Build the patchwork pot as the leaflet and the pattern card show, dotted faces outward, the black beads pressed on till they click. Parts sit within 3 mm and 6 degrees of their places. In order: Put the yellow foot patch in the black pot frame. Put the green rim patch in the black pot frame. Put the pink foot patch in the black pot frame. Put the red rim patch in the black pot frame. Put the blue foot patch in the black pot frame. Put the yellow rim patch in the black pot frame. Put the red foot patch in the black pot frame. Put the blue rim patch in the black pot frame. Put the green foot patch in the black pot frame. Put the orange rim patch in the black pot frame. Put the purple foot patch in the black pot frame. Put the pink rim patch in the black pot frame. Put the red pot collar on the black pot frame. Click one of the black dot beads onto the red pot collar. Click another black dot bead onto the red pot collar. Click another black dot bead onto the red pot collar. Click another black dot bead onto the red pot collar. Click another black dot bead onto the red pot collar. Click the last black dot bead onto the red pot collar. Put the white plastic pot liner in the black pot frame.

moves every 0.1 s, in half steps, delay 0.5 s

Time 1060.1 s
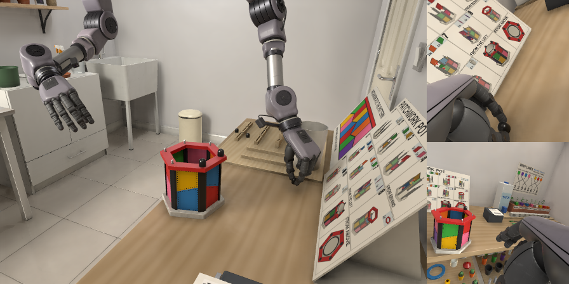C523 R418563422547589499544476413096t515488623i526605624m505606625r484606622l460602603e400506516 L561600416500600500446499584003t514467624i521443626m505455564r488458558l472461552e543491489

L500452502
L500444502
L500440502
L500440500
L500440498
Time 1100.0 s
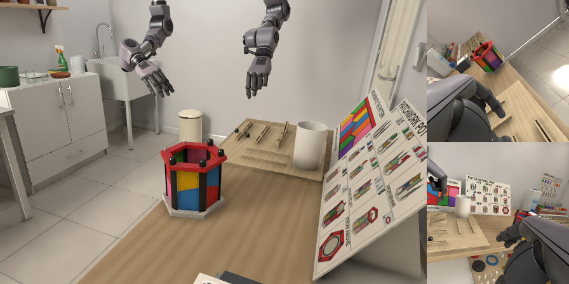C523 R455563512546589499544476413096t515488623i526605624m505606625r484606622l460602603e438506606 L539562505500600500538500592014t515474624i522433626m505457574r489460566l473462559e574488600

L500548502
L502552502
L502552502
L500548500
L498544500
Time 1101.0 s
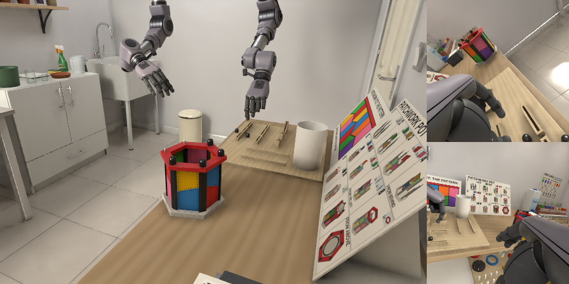C523 R455563512546589498544476413096t515488623i526605624m505606625r484606622l460602603e438506606 L539585505500600500538500592014t515474624i522433626m505457574r489460566l473462559e564495595

hold
hold
hold
hold
L500500498
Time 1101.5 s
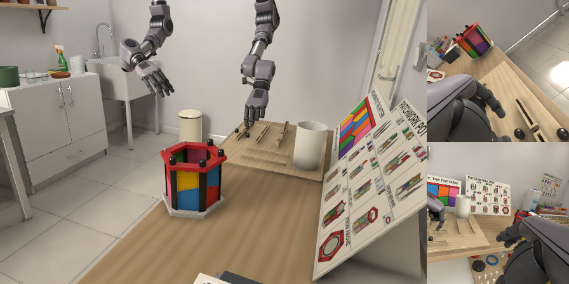C523 R455563512546589499544476413096t515488623i526605624m505606625r484606622l460602603e438506606 L539592505500600500538500592014t515474624i522433626m505457574r489460566l473462559e561497592

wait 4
L498504500
L498508502
L498508502
L498508500
L496508500
L496508500
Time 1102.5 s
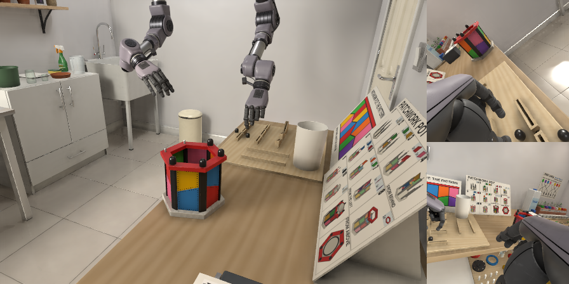C523 R455563512546589499544476413096t515488623i526605624m505606625r484606622l460602603e438506606 L539592505500600500538500592014t515474624i522433626m505457574r489460566l473462559e560497592

L498508502
L498510502500498500500
L496510502
L496510500
L500508500
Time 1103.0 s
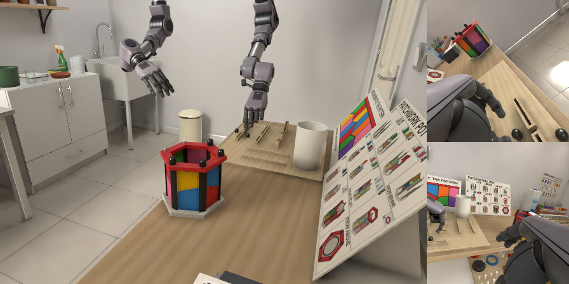C523 R455563512546589498544476413096t515488623i526605624m505606625r484606622l460602603e438506606 L538594505500600500538500592014t515474624i522433626m505457574r489460566l473462559e559498591

L500508500
L500508502
L498508500
L500508500
L500508498
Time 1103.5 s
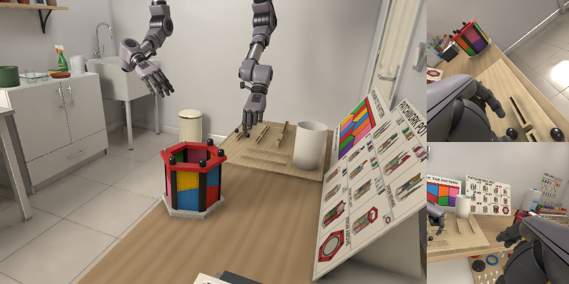C523 R455563512546589499544476413096t515488623i526605624m505606625r484606622l460602603e438506606 L538597506500600500537500593014t515474624i522433626m505457574r489460566l473462559e557499590

L500508500
L500508500
L500508500
L500508500
L500508500
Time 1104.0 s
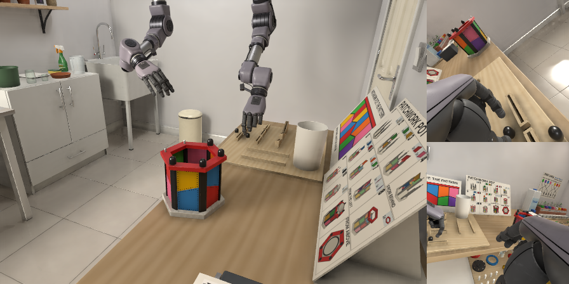C523 R455563512546589498544476413096t515488623i526605624m505606625r484606622l460602603e438506606 L538599506500600500537500593014t515474624i522433626m505457574r489460566l473462559e557499589

hold
L500502500
L500504500
hold
hold
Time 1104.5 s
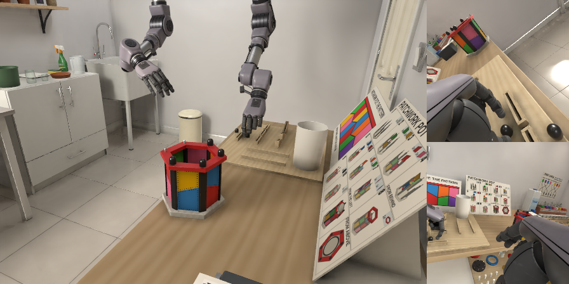C523 R455563512546589498544476413096t515488623i526605624m505606625r484606622l460602603e438506606 L538601506500600500537500593014t515474624i522433626m505457574r489460566l473462559e556500588

hold
Lt500499501i500502500
Lt500496501i499506500
Lt500495500
Lt500494500i499506500
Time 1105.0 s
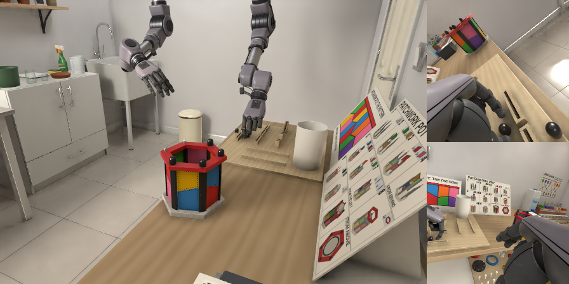C523 R455563512546589499544476413096t515488623i526605624m505606625r484606622l460602603e438506606 L538602506500600500537500593014t515474624i522433626m505457574r489460566l473462559e555500587

Lt500494500i499506500
Lt500495500i499506500
Lt501498499i500503499
Lt501494498i499507497m500500499r500500499l500500499
Lt501492497i499508496m500500497r500500497l500500497
Lt501491497i499508497
Lm500500497r500500497
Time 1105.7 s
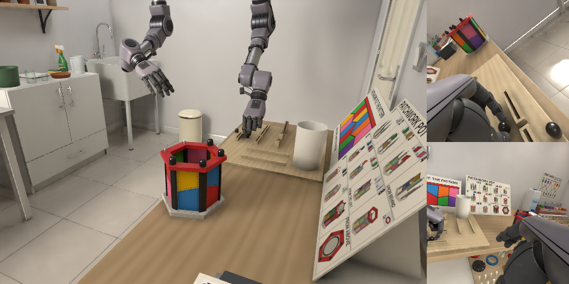C523 R455563512546589499544476413096t515488623i526605624m505606625r484606622l460602603e438506606 L538602506500600500537500593004t515468625i522440626m505457574r489460566l473462559e555500587

Lt502492498m500500497r500500497l500500498
Lm500500497l500500498
Lm500500497r500500497l500500498
L500496500
L500490500m500500497r500499498l500499498
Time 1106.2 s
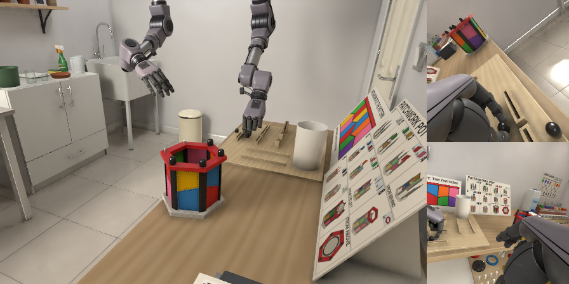C523 R455563512546589499544476413096t515488623i526605624m505606625r484606622l460602603e438506606 L538602506500600500537500593003t514467624i521442625m505457571r489460564l473462557e555500587

L500484500
L500480500
L500478502m500499499r500499499l500499499
L500476502
L500476500
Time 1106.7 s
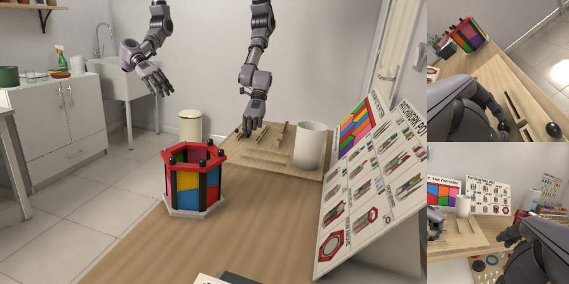C523 R455563512546589499544476413096t515488623i526605624m505606625r484606622l460602603e438506606 L538602506500600500537500593003t514467624i521442626m505457567r489460559l473462554e556500588

L500478500
L500478500
L500476500
L500464498
L500454498
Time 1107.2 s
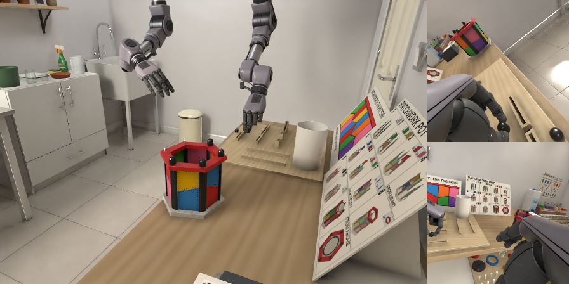C523 R455563512547589499544476413096t515488623i526605624m505606625r484606622l460602603e438506606 L538596506500600500537500593003t514467624i521442626m505456564r488458558l472461552e558498591

L500444500
L500442502
L500440502
L500442500
L496442496t503492498
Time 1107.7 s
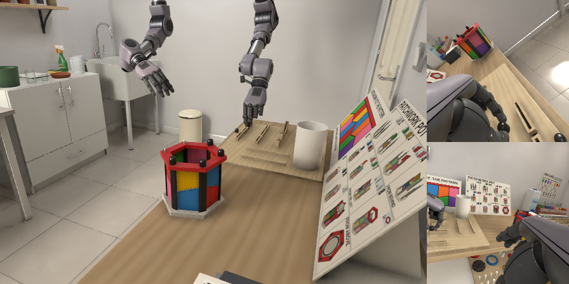C523 R455563512547589499544476413096t515488623i526605624m505606625r484606622l460602603e438506606 L537588506500600500537500593003t514467624i521442626m505456564r488458558l472461552e561496595

L487446493500502500500
L473456484
L460468475
L455484472
L460498473
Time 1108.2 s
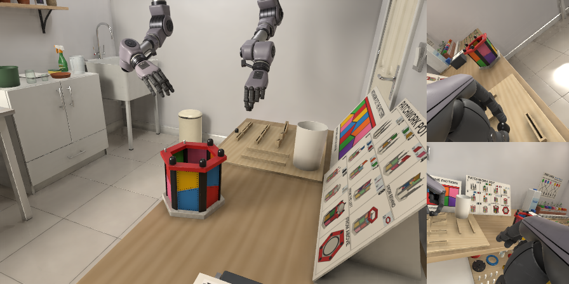C523 R455563512547588499544476413096t515488623i526605624m505606625r484606622l460602603e438506606 L538573506500600500537500593003t514467624i521442626m505456564r488458558l472461552e566492599

L466502479t502493499i499507498
L475502486t502495499i500505499m500500501r500500501l500500501
L487502493m500500502r500500502l500500502
Lm500501503
Lt501495499l500501502
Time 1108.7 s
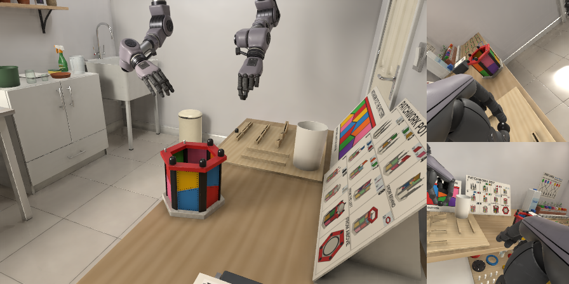C523 R455563512546589498544476413096t515488623i526605624m505606625r484606622l460602603e438506606 L529563501500600500538500592003t515467624i521442626m505456564r488458558l472461552e558496598

hold
B501500500
B505500500
B513499500
B522498500
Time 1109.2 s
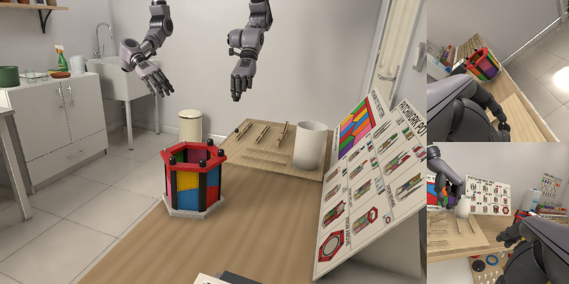C523 R455563512546589498544476413096t515488623i526605624m505606625r484606622l460602603e438506606 L524563498500600500538500592003t516467625i521441626m505456566r488458559l472461553e554498596

B532497500
B539496500
B547496500
B554495500
B559495500
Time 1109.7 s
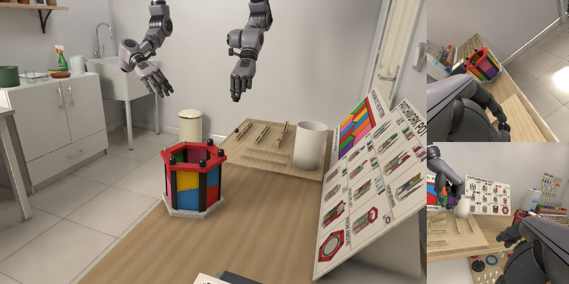C523 R454563510547588499543476413096t515488623i526605624m505606625r484606622l460602603e437506604 L524563496500600500538500592003t516467625i521441626m505457567r488458559l473462555e553498594

B562494500
Lt500495498m500500501r500501501 B565494500
B567494500
B569494500
B567494501
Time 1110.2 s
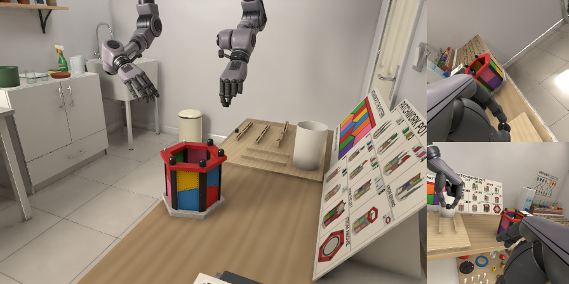C523 R442563487546589498543476413096t515488623i526605624m505606625r484606622l460602603e423506577 L511563472500600500538500592003t516467625i521441626m505457567r488458559l473462555e539498568

B566494501
B562495500
B559495500
B552495500
B545496500
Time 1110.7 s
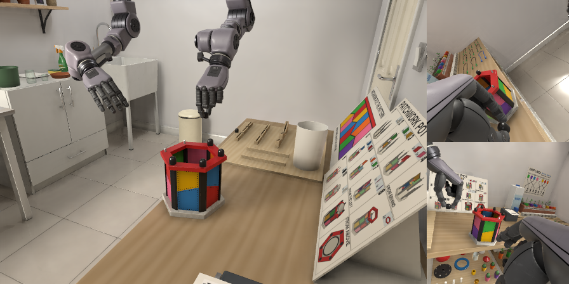C523 R425563454546589498544476413096t515488623i526605624m505606625r484606622l460602603e406506544 L494563440500600500538500592003t515467624i521441626m505457568r489459560l473462555e522498535

B539497500
B531497500
B522498500
B512499500
L502500502
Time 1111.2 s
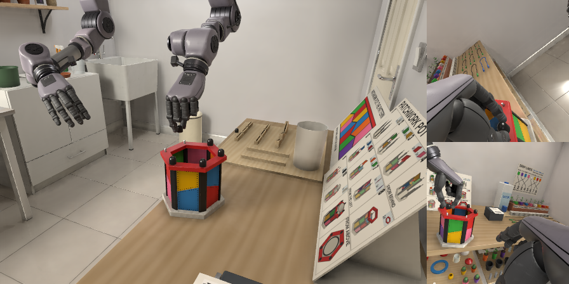C523 R411563427546589498544476413096t515488623i526605624m505606625r484606622l460602603e394506521 L480563413500600500538500592003t515467624i521441626m505457568r489459560l473462555e510498512

hold
hold
hold
hold
hold
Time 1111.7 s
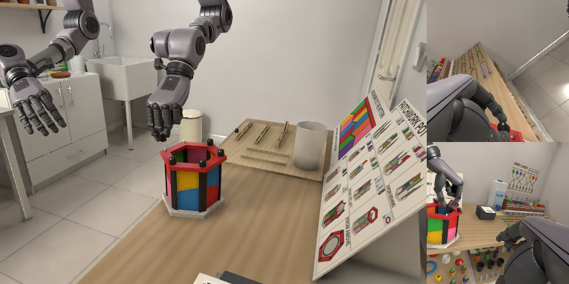C523 R404563414546589499544476413096t515488623i526605624m505606625r484606622l460602603e387506508 L473563400500600500538500592003t515467624i521441626m505457568r489459560l473462555e503498498

hold
L502502502498500500500
L504508502496500502500
L504510504496500504500
L504510504496500504500
L502510504496500502500
